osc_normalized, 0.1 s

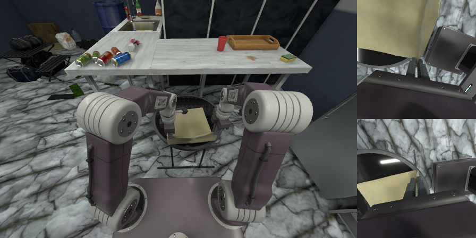R 401 -222 650, 0 0 -100, -100 -10 0, 8. L 379 37 651, 0 -1 -100, -100 -9 1, 8. Camera 18 -2 1225, 64 -1 -77, -2 -100 0

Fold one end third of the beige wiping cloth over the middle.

[0.096, 0.009, -0.055, 0.000, 0.000, 0.000, 0.86, 0.105, 0.005, -0.060, 0.000, 0.000, 0.000, 0.86]
